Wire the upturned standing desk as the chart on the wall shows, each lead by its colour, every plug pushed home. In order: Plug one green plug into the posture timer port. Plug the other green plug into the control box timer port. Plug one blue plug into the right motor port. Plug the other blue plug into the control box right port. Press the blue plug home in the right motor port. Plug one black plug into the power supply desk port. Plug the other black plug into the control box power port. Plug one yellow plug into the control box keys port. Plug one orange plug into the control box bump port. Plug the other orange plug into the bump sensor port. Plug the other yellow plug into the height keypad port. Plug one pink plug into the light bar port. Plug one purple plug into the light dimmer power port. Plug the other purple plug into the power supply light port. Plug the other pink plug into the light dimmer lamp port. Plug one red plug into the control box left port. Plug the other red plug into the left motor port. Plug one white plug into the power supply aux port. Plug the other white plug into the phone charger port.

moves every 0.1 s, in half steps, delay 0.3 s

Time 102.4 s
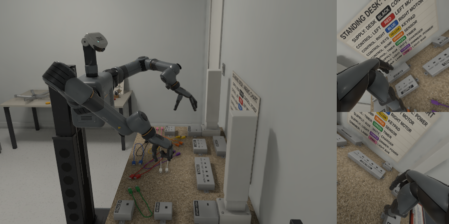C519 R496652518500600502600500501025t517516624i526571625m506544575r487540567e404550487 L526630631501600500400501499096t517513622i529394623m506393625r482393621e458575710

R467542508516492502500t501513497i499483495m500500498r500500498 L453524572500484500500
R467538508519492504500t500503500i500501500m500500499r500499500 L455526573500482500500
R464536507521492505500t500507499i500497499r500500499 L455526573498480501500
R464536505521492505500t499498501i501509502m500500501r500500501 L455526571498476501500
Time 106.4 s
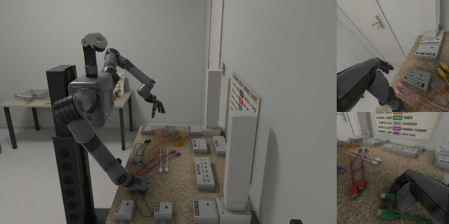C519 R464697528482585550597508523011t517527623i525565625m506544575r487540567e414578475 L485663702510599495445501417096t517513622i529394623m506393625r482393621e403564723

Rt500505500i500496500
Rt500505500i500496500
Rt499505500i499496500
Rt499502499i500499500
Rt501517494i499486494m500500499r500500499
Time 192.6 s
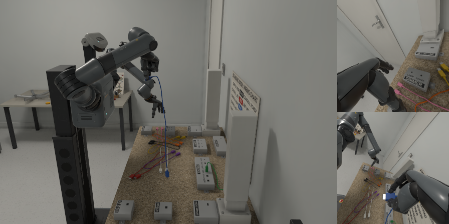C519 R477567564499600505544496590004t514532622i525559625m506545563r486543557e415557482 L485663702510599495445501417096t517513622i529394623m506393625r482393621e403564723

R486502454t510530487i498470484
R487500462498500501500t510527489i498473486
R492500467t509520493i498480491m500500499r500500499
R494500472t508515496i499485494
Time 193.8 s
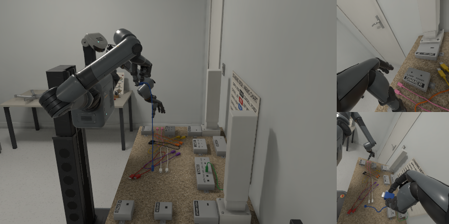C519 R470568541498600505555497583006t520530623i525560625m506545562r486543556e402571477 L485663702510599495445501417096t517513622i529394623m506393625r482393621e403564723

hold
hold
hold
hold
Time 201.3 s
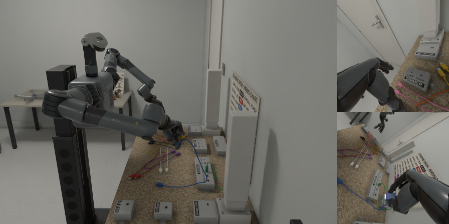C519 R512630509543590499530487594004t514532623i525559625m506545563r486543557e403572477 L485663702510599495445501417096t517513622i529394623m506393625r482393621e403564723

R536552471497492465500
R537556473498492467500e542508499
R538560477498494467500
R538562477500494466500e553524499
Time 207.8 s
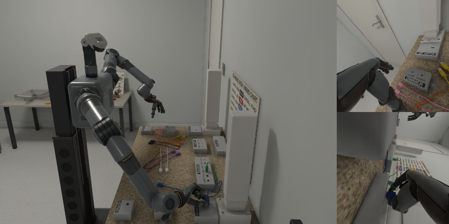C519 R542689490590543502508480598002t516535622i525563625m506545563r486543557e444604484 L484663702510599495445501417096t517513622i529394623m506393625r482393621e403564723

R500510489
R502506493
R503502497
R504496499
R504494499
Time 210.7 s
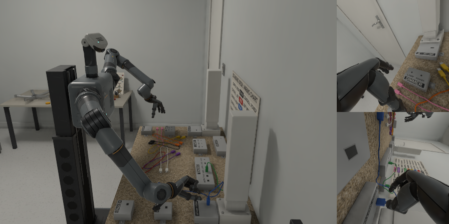C519 R534681492588547500510480597011t517527624i525566625m506543575r487540566e434590479 L485663702510599495445501417096t517513622i529394623m506393625r482393621e403564723

R483482517503504535500
R485484517503506535500
R486486518505506535500
R486488520505504535500e501490502
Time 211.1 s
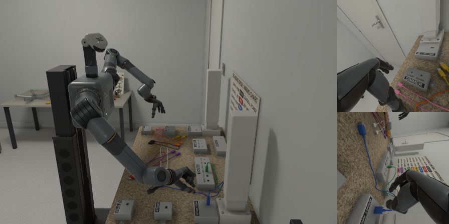C519 R528675496575567498518482597011t517527624i525566625m506543575r487540566e428581477 L485663702510599495445501417096t517513622i529394623m506393625r482393621e403564723

R488490518505504535500
R487494516505506535500
R486494520507506534500e517492506
R486496520507506534500
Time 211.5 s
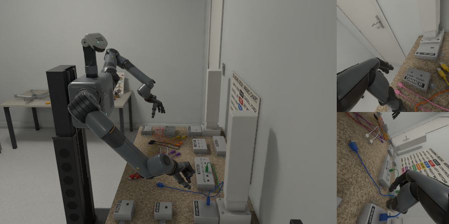C519 R523672501553585498527486595011t517527624i525566625m506543575r487540566e427577478 L485663702510599495445501417096t517513622i529394623m506393625r482393621e403564723

R485498521507506536500e520498507
R487496522507506534500
R486498518507506534500e524502508
R485498521507504534500
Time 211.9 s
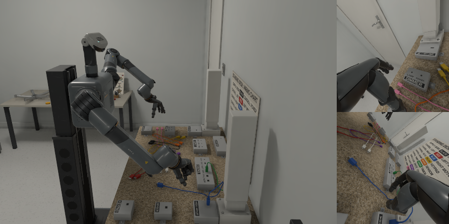C519 R519671505530595499534490593011t517527624i525566625m506543575r487540566e430575479 L485663702510599495445501417096t517513622i529394623m506393625r482393621e403564723

R480502521507506536500e525506510
R483502524507506534500e523512508
R481504524507506534500
R480504525508506533500e524514508
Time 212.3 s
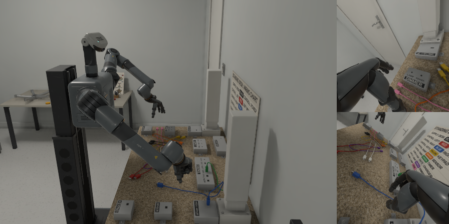C519 R515670510505600504540495591011t517527624i525566625m506543575r487540566e435574481 L485663702510599495445501417096t517513622i529394623m506393625r482393621e403564723

R478508526508506533500e522520507
R475512525508506533500
R475512529508506533500
R472516534508506533500
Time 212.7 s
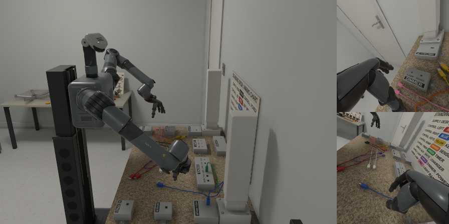C519 R510671515481598510545500589011t517527624i525566625m506543575r487540566e440577483 L485663702510599495445501417096t517513622i529394623m506393625r482393621e403564723

R468524538510508531500
R459536544508508527500
R454546548505506519500
R459554544504504509500
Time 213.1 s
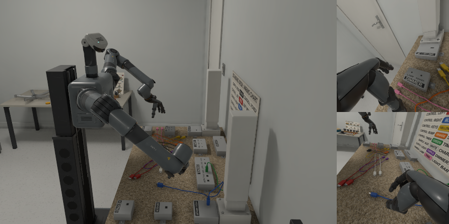C519 R505672521461590516548505588011t517527624i525566625m506543575r487540566e445580485 L485663702510599495445501417096t517513622i529394623m506393625r482393621e403564723

R469556536
R481550522
R489540511
R497522503
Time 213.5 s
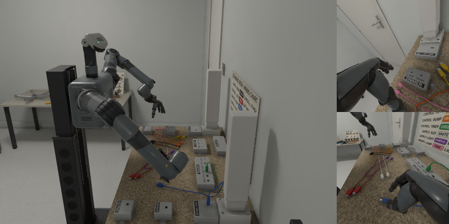C519 R496680531446581523551509586011t517527624i525566625m506543575r487540566e448585486 L485663702510599495445501417096t517513622i529394623m506393625r482393621e402564723

hold
R500500500
hold
hold
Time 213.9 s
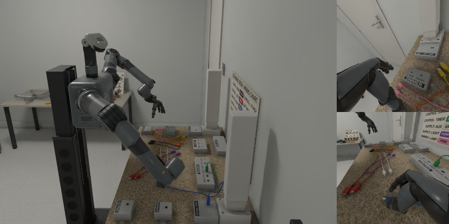C519 R492690535446581524551509585011t517527624i525566625m506543575r487540566e449590486 L485663702510599495445501417096t517513622i529394623m506393625r482393621e403564723

R500506500
R500512500
R501516502
R503518501
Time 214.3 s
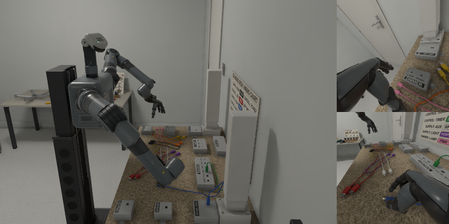C519 R492690535447581524551509585011t517527624i525566625m506543575r487540566e449590486 L485663702510599495445501417096t517513622i529394623m506393625r482393621e403564723

R500520500
R497520499
R499516498
R500512500
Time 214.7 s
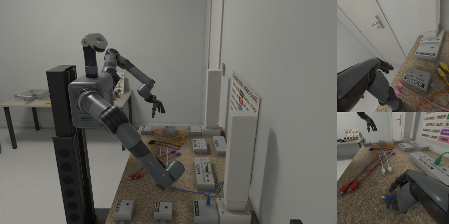C519 R493694535446581524551509585011t517527624i525566625m506543575r487540566e450592487 L485663702510599495445501417096t517513622i529394623m506393625r482393621e403564723

R500508500
hold
hold
Rt499504500i499496500
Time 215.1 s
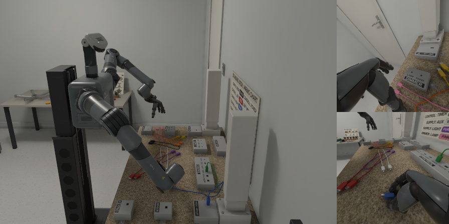C519 R492697535446581524551509585011t517527624i525566625m506543575r487540566e451594488 L485663702510599495445501417096t517513622i529394623m506393625r482393621e403564723

Rt499506500i499494500
Rt499507500i499493500
Rt499508499i499493499
Rt499509499i499493500
Rt499509499i500494500
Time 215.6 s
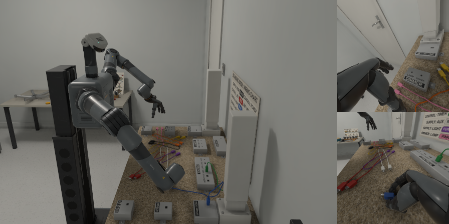C519 R493697535446581524551509585008t518528624i525562625m506543575r487540566e451594488 L485663702510599495445501417096t517513622i529394623m506393625r482393621e403564723

Rt499510497i499493497
R498504501t501523491i498481490m500500498r500500498
Rt503535483i497470481m500500497r500500497
Rt504538481i497468480m500500497
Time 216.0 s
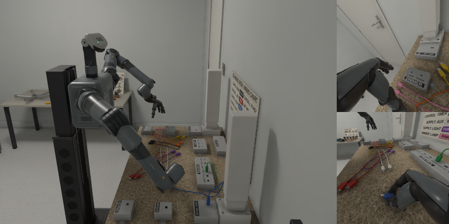C519 R493697535446581524551509585003t518531625i524557626m506543575r487540566e451594488 L485663702510599495445501417096t517513622i529394623m506393625r482393621e403564723

Rm500500497r500500497
Rm500500497r500500497
Rt507536483m500500497
Ri497468480m500500497r500500497
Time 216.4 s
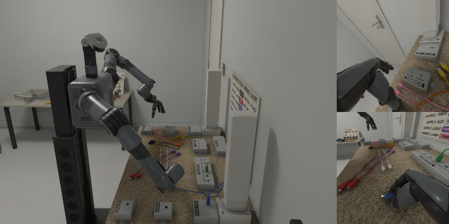C519 R492697535446581524551509585000t515534624i524554624m506544572r487540564e451594488 L485663702510599495445501417096t517513622i529394623m506393625r482393621e403564723

hold
Rm500500497r500501497
hold
hold
Rm500501498r500501499
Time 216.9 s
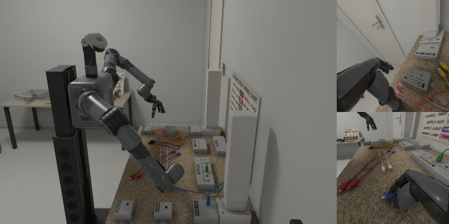C519 R492697535446581524551509585000t514534623i524554624m506544567r487540559e451594488 L485663702510599495445501417096t517513622i529394623m506393625r482393621e403564723

hold
hold
hold
hold
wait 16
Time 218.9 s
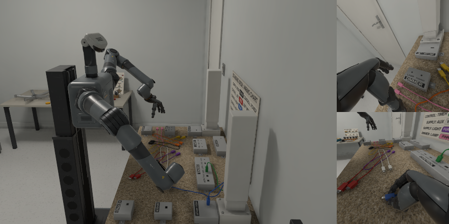C519 R492697535446581524551509585000t514534623i524554624m506545564r487542557e451594488 L485663702510599495445501417096t517513622i529394623m506393625r482393621e403564723

R502498499
R504486499
R507472502
R511460506t511528488i498474485m500501499r500501499
R520454512500504500500t511521493i499481491m500501498r500501498
R527452515499508498500t511516496i499486494
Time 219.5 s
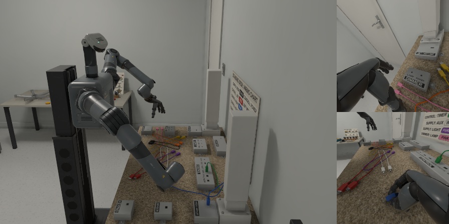C519 R493696535446581524551509585000t509537622i524554624m506545564r487542557e451593487 L485663702510599495445501417096t517513622i529394623m506393625r482393621e402564723

R534456515496516489500
R535462519495522481500i499484493m500500501r500500501
R531470518493522475500
R525476516490522474500
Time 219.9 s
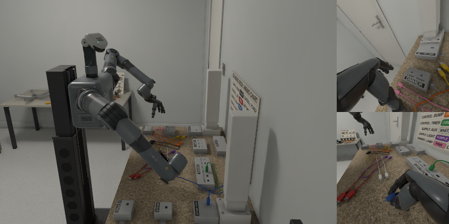C519 R498685538449582525555509583000t509536623i524554625m506546562r486543555e450588487 L485663702510599495445501417096t517513622i529394623m506393625r482393621e402564723

R525478514488522475500
R525482514488522475500
R523486515488522475500
R521488515489522476500t508520493i498481491m500499500
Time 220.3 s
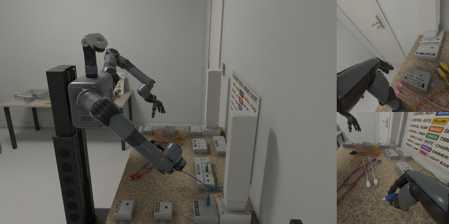C519 R505680541469591526569503572000t510535623i524555625m506546563r486543556e444582484 L485663702510599495445501417096t517513622i529394623m506393625r482393621e402564723

R519488516487522477500t508518494i499483493
R518490514484522476500
R518492514484522476500t508520493i498481491
R519492516485522478500t508518494i499482492
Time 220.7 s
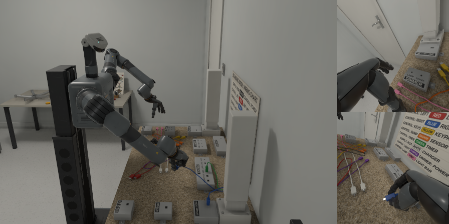C519 R511677545489597521580496560000t510536623i524555625m506545563r486543556e439579482 L485663702510599495445501417096t517513622i529394623m506393625r482393621e403564723

R520492518483522479500t508521492i498479490
R520492518481522479500t509525491i498476488e532486522
R519496516482522481500t509528489i498473486
R518498514480524482500t510531486i497471483e535510519
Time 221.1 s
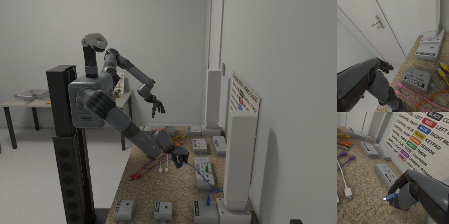C519 R515676547506599511587489548000t510536623i524555625m506545563r486543556e440575483 L485663702510599495445501417096t517513622i529394623m506393625r482393621e403564723

R519496516480524482500t511534484i497468480e538520520
R519498516478524483500t513534483i497468479e544526524
R520500518478524483500t516533484e548530529
R521500520479524485500t517532485i498471481e547534533
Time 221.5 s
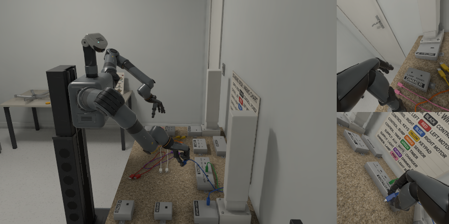C519 R521674551522597493592481533000t507538622i524553624m506545563r486543556e447574487 L485663702510599495445501417096t517513622i529394623m506393625r482393621e402564723

R522500519480524486500
R526498518478526487500
R526498518478526487500
R524502519478526487500
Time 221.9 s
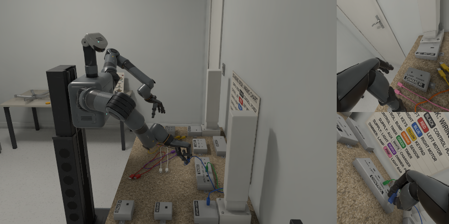C519 R526674553530592474595475520000t502542620i524549623m506545563r486543556e457580493 L485664702510599495445501417096t517513622i529394623m506393625r482393621e403564723

R525502520479526489500
R526502522477526492500
R528502522477526492500
R529502521478528493500
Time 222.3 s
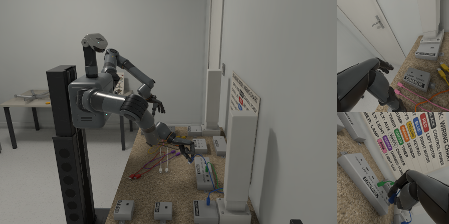C519 R532674556531583454595468506000t502543619i524548622m506545563r486543556e468586505 L485663702510599495445501417096t517513622i529394623m506393625r482393621e402564723

R531504520479528495500e526532578
R532506522479528495500 Le504496500
R535510523479528495500
R535514523480528499500
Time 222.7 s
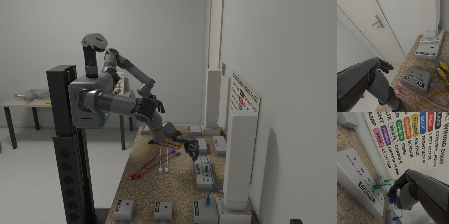C519 R538674560523573436593464492000t501543619i524547622m506545563r486543556e477593520 L485663702510599495445501417096t517513622i529394623m506393625r482393621e402564723

R542512525485526499500e501544592
R542520525489524500500
R538526522496516500500
R530528516
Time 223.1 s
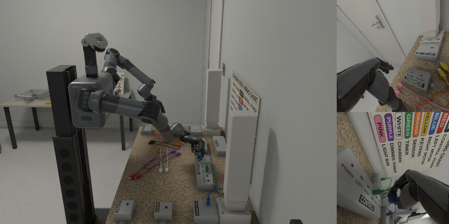C519 R545676564509562422589460479000t501544619i523546622m506545563r486543556e480603538 L485663702510599495445501417096t517513622i529394623m506393625r482393621e403564723

R520524507
R510520503
R504512500t518525490i498477486
Rt517518494i499483491r500500499
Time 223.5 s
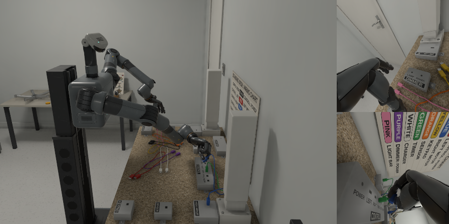C519 R552681567500559419587460471000t501544619i523546622m506545563r486543556e478613555 L485663702510599495445501417096t517513622i529394623m506393625r482393621e403564723

Rt516512498i499490495m500501499
Rt516511498i499490495
hold
Rt515514497m500499501r500500501
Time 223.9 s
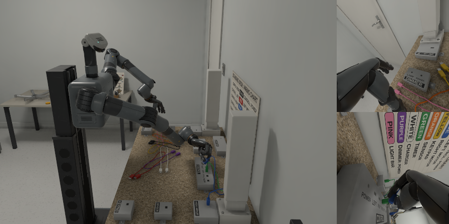C519 R553684568501559419587459471000t501543620i523547622m506545563r486543556e476616557 L485663702510599495445501417096t517513622i529394623m506393625r482393621e403564723

hold
hold
hold
hold
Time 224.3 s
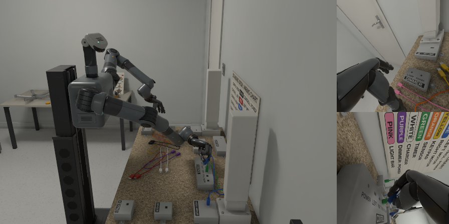C519 R553684568501559419587459472000t503540621i524549623m506546562r486543556e476615557 L485663702510599495445501417096t517513622i529394623m506393625r482393621e403564723

hold
hold
hold
hold
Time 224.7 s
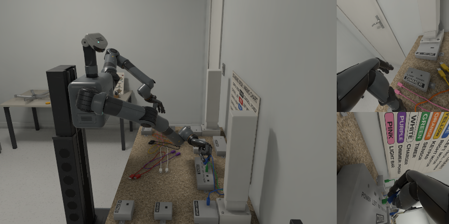C519 R553684568502559419587459472000t504540621i524549623m506545563r486543556e476615557 L485663702510599495445501417096t517513622i529394623m506393625r482393621e403564723

hold
hold
Rt514513497i499490495
Rt513511498i499491496
Rt513510498i499492497
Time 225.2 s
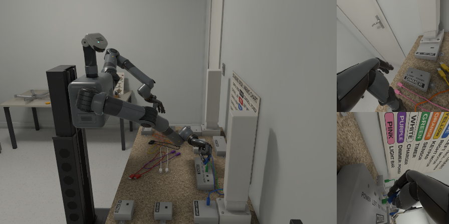C519 R553684568501559419587459472000t504540621i524549623m506545563r486543556e476615557 L485663702510599495445501417096t517513622i529394623m506393625r482393621e403564723

Rt513510498i499493497
Rt512510498
Rt510510498
Rt508510498
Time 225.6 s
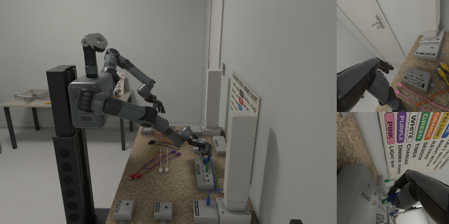C519 R553684568501559419587459472000t506538622i524551625m506545563r486543556e476615557 L485663702510599495445501417096t517513622i529394623m506393625r482393621e403564723

Rt507510498
Ri499490496
Rt506511497
hold
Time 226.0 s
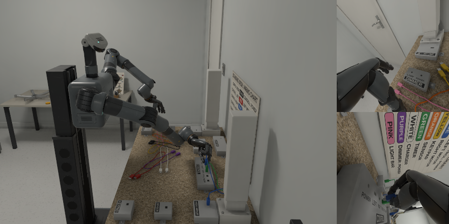C519 R553684568501559419587459472000t509536623i524553625m506545563r486543556e476615557 L485663702510599495445501417096t517513622i529394623m506393625r482393621e403564723

hold
Rt505511497
hold
hold
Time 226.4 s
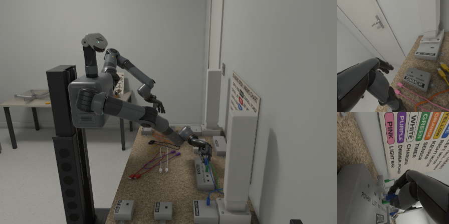C519 R553684568502559419587459472000t509536623i524553625m506545563r486543556e476615557 L485663702510599495445501417096t517513622i529394623m506393625r482393621e403564723

hold
hold
hold
Rt509508499i500501500
